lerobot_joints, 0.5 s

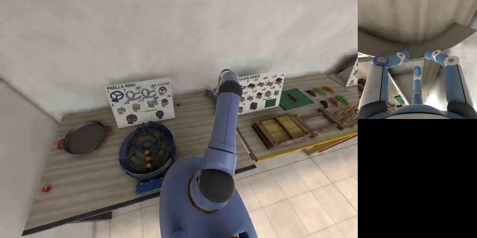R joints 30 68 -1 51 0 46 0, 654 -357 82, 21 -15 -97, 84 -48 26, 38, tips 0 -27 147, 23 13 146, -23 13 147. Torso joints 593. Base. Camera 11 132 809, 57 -15 -81, -25 -97 0
{"j1.pos": 30.0, "j2.pos": 67.9, "j3.pos": -1.3, "j4.pos": 50.5, "j5.pos": -0.3, "j6.pos": 46.4, "j7.pos": -0.3, "grip.pos": 27, "thumb_x.pos": 0.0, "thumb_y.pos": -27.0, "thumb_z.pos": 146.7, "index_x.pos": 23.1, "index_y.pos": 13.5, "index_z.pos": 146.5, "middle_x.pos": -23.2, "middle_y.pos": 13.2, "middle_z.pos": 146.8, "t1.pos": 593.4, "forward.pos": 0.0, "left.pos": 0.0, "turn_left.pos": 0.0}

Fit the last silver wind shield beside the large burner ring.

{"j1.pos": 29.9, "j2.pos": 70.2, "j3.pos": -1.3, "j4.pos": 49.6, "j5.pos": -0.3, "j6.pos": 45.1, "j7.pos": -0.2, "grip.pos": 27, "thumb_x.pos": 0.0, "thumb_y.pos": -27.1, "thumb_z.pos": 146.6, "index_x.pos": 23.2, "index_y.pos": 13.6, "index_z.pos": 146.4, "middle_x.pos": -23.3, "middle_y.pos": 13.3, "middle_z.pos": 146.8, "t1.pos": 593.5, "forward.pos": 0.0, "left.pos": 0.0, "turn_left.pos": 0.0}
